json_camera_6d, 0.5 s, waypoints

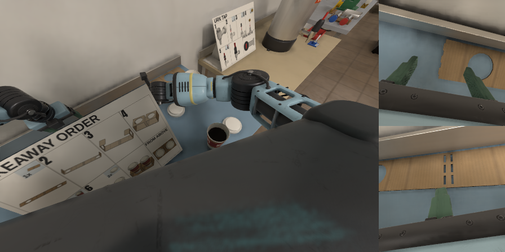R -236 -140 653, -59 -5 80, 62 -67 41, 0. L -517 -11 539, -23 24 94, 74 -58 33, 91. Base. Head -19 59. Camera 523, 0 -52 -86
{"right": {"position": [-0.236, -0.140, 0.653], "rotation": [-0.520, -0.737, -0.431, 0.616, -0.673, 0.409], "gripper": 0.000}, "left": {"position": [-0.517, -0.011, 0.539], "rotation": [-0.626, -0.779, 0.046, 0.745, -0.579, 0.331], "gripper": 0.091}, "base": [0.000, 0.000, 0.000], "head": [-0.340, 1.028]}

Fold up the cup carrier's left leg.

{"right": {"position": [-0.236, -0.146, 0.642], "rotation": [-0.524, -0.734, -0.431, 0.611, -0.677, 0.410], "gripper": 0.000}, "left": {"position": [-0.502, -0.021, 0.600], "rotation": [-0.606, -0.796, 0.006, 0.744, -0.563, 0.360], "gripper": 0.091}, "base": [0.000, 0.000, 0.000], "head": [-0.338, 1.028]}
